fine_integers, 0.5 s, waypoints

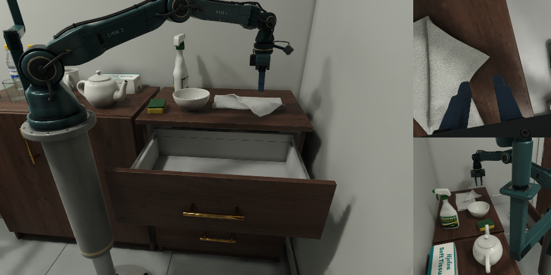R 646 -145 318, 1 -3 -100, -78 -63 0, 30. Camera -82 -727 591, 55 69 -47, 78 -63 0
64641,-14548,31841,28217,-13425,372,2999

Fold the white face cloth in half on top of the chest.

64883,-15552,21431,28288,-13271,363,2999
